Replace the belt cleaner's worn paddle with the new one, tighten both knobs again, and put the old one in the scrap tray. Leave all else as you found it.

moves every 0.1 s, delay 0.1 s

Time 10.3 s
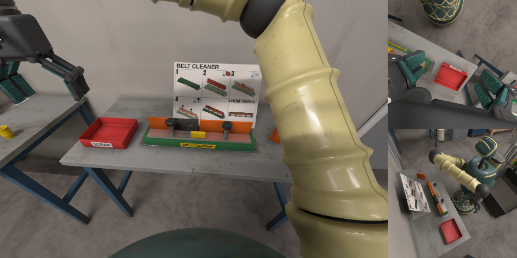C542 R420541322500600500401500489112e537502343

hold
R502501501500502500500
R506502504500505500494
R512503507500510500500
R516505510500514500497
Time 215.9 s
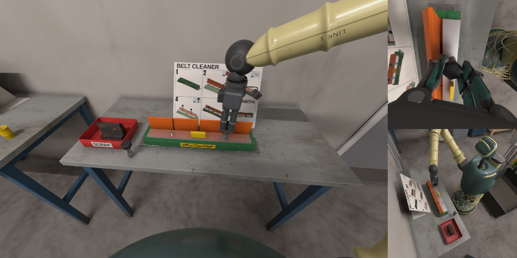C542 R532586352500600501468500405037e624480292

R499499499500509500500e487487492
R499499499500515500500e467470481
R499499499500512500500e470473482
hold
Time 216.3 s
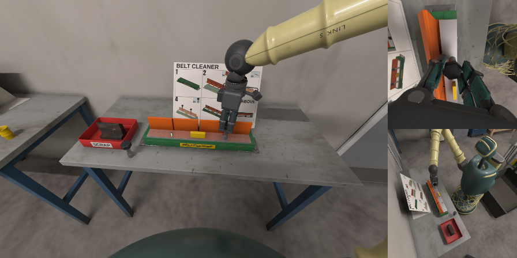C542 R531586352499600501458500409037e617475288

hold
R500498500500502499520
hold
R499499499500501500500
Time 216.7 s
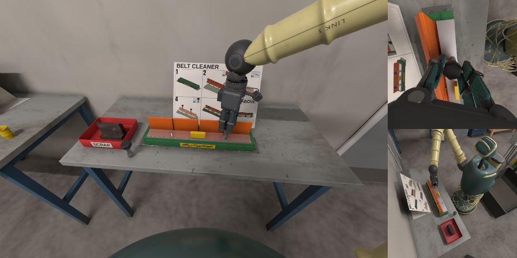C542 R532586352500600500454500411046e614472286

hold
R500500500500499500500
R500500500500494500500
R500500500500486500500
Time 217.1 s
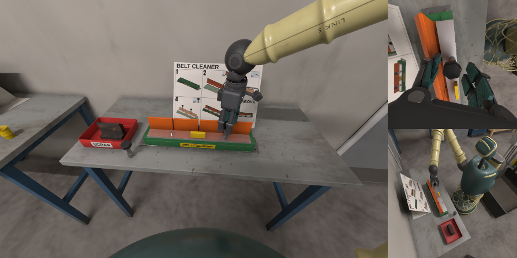C542 R532586352500600500455500411057e615472287

R500501499500471500500
R500501499500456500500
R500501500500448500500
R500500501500447500500
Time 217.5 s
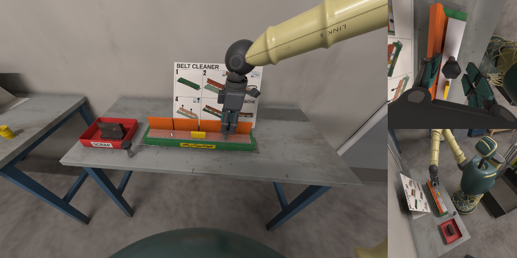C542 R532586352500600501494501400057e622478291

R499500501500447500500e525531519
R499500501500447500500
R500501500500448500500
R500500499500448500500
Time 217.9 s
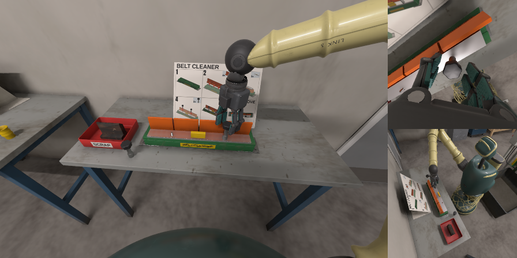C542 R532586353500600500567501426057e632491298

R500500499500447500500
R500501500500450500500
R500501500500470500500e507516508
R500500499500490500500
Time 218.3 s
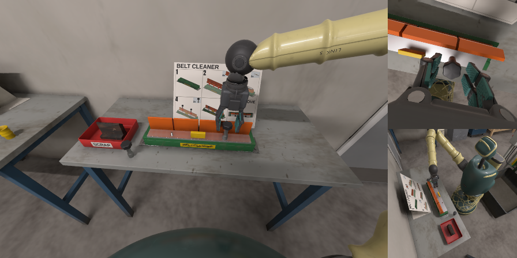C542 R532586353499600500600501495057e638501304

hold
R499500500500500500460
R499500500500500500460
R499500500500500500460
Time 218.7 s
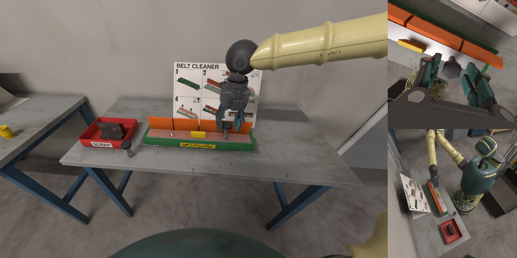C542 R532586353499600500600501504050e639503304

R500500499500500499461
hold
hold
R501500500499508500500
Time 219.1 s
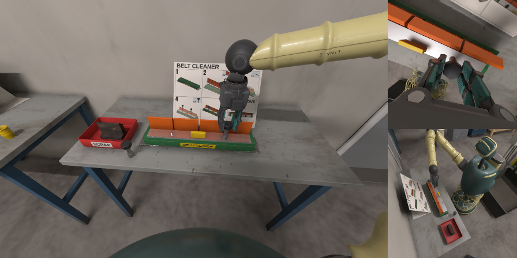C542 R532586353499600500600501504037e639503304

R501500500499515500500
R501500500500512500500
hold
hold
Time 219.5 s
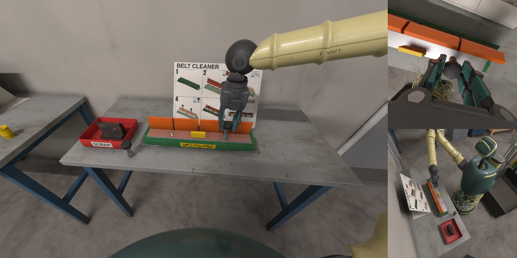C542 R532586353499600500600501492037e638501304

R501499500500510500500
R501499500500516500500
R501499500500513500500
hold
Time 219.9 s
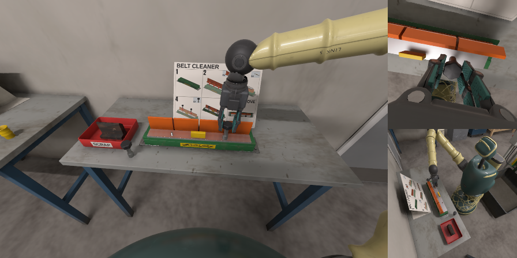C542 R532586353499600500598501479037e638500303

hold
R502499499500510500500
R502499499500516500500
R502499499500512499500
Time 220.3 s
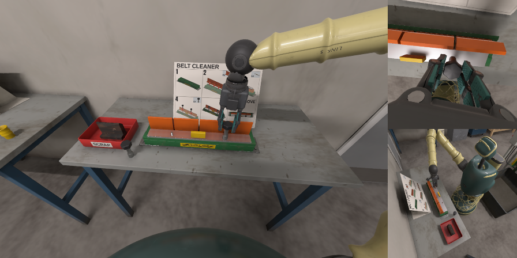C542 R532586353499600500595501468037e637498302

hold
hold
R501499500500510499500
R501499500500517499500
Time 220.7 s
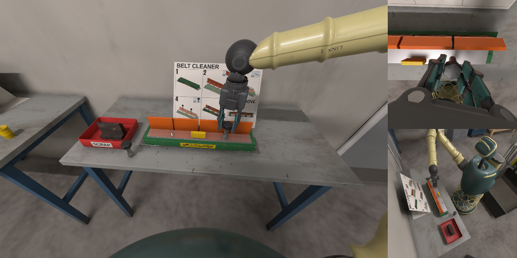C542 R532586353499600500593501463037e636497302

R501499500500513499500
hold
hold
R501499500500511500500
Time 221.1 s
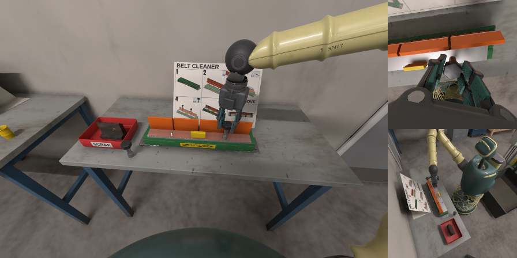C542 R532586353499600500588501452037e635495301

R501499500500517500500e497494497
R501499500500513499500
hold
hold
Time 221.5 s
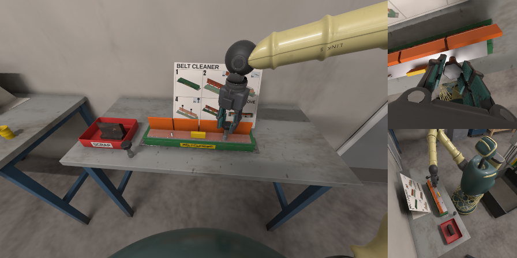C542 R532587353499600500580501440037e634494300

R501499500500510500500
R501499500500516500500
R501499500500513500500
hold
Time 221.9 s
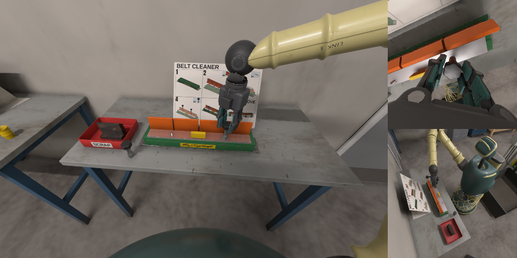C542 R532587353499600501572501430038e633492299

hold
R501499500500511499500
R501499500499517499500
R501499500500513500500
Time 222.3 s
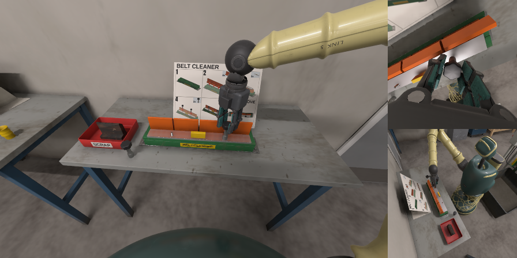C542 R532587353499600500566501425038e632491299

hold
hold
R501499499500511499500
R501499499500517499500
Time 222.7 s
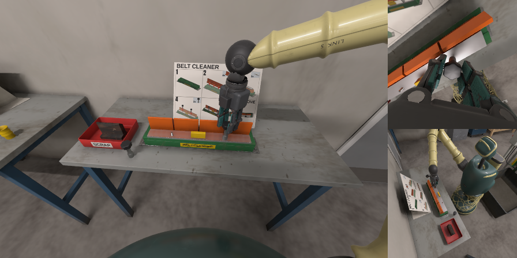C542 R532587353499600500560501420037e632490298

R501499499500513499500
hold
hold
R501499499500511500500
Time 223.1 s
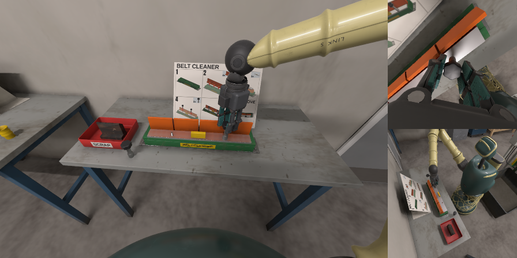C542 R532587353500600500549501413037e630488296

R501499500500517500500
R501499499500513500500
hold
hold
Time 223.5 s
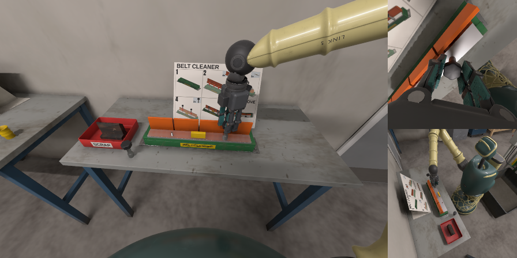C542 R532587353499600500537501407037e628486295

R501499499500503500521
hold
hold
hold
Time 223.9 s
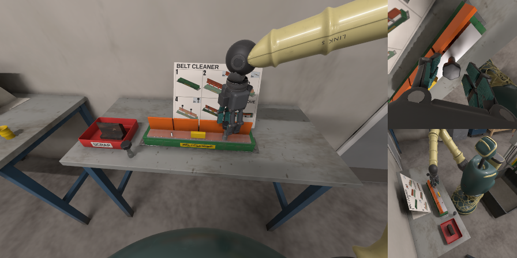C542 R532586352499600500535501406058e628486295

hold
hold
R500496500e502502500
R501492500
